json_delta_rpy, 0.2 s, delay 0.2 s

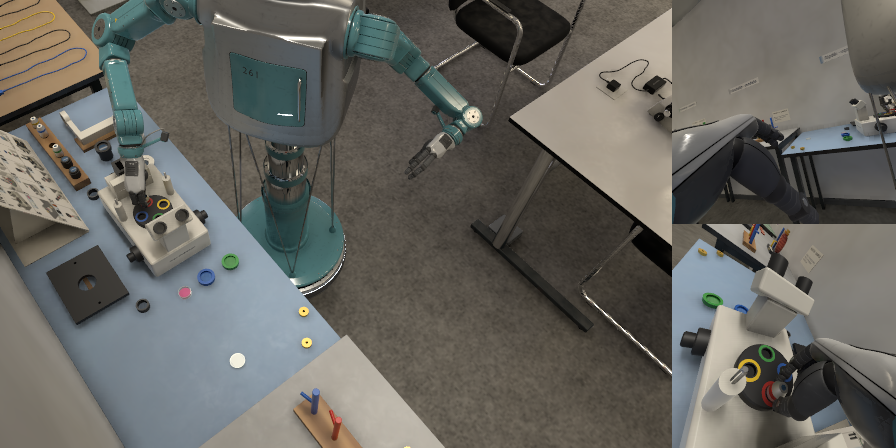R 362 -289 112, -1 1 -100, 96 28 0, 7, tips 7 31 124, 20 61 126, 7 45 69. L 45 399 150, 46 -58 -67, -83 -1 -55, 96, tips 15 12 123, 21 -106 124, 4 -106 125. Base. Camera 1150 403 1471, -54 -10 -84, -27 96 6

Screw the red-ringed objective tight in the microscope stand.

{"right": {"grip": 0.00, "thumb": {"thumb_x": -1.2, "thumb_y": -6.8, "thumb_z": 0.6}, "index": {"index_x": -2.1, "index_y": 5.8, "index_z": 1.5}}}
